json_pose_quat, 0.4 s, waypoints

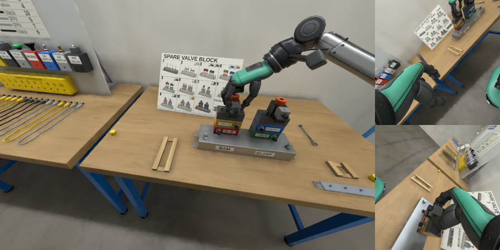R 526 -213 205, 3 2 -100, 26 96 2, 22, tips 15 30 124, 23 66 125, 6 66 125, -10 43 56, -22 42 51. L 269 329 303, -1 0 -100, -86 50 1, 55, tips 15 -12 124, 24 -81 125, 6 -82 126, -9 -40 66, -22 -39 59. Base. Camera 183 -10 429, 76 -10 -65, -11 -99 2
{"right": {"position": [0.526, -0.213, 0.205], "rotation": [0.013, 0.133, 0.991, 0.011], "gripper": 0.022, "thumb": [0.015, 0.030, 0.124], "index": [0.023, 0.066, 0.125], "middle": [0.006, 0.066, 0.125], "ring": [-0.010, 0.043, 0.056], "little": [-0.022, 0.042, 0.051]}, "left": {"position": [0.269, 0.329, 0.303], "rotation": [0.003, 0.498, -0.867, -0.002], "gripper": 0.055, "thumb": [0.015, -0.012, 0.124], "index": [0.024, -0.081, 0.125], "middle": [0.006, -0.082, 0.126], "ring": [-0.009, -0.040, 0.066], "little": [-0.022, -0.039, 0.059]}, "base": [0.000, 0.000, 0.000]}

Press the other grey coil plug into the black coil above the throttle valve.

{"right": {"position": [0.525, -0.213, 0.197], "rotation": [0.012, 0.133, 0.991, 0.010], "gripper": 0.007, "thumb": [0.019, 0.061, 0.111], "index": [0.021, 0.049, 0.119], "middle": [0.005, 0.051, 0.118], "ring": [-0.011, 0.042, 0.056], "little": [-0.021, 0.042, 0.051]}, "left": {"position": [0.269, 0.329, 0.302], "thumb": [0.015, -0.011, 0.124], "middle": [0.006, -0.082, 0.125], "ring": [-0.009, -0.040, 0.065]}}
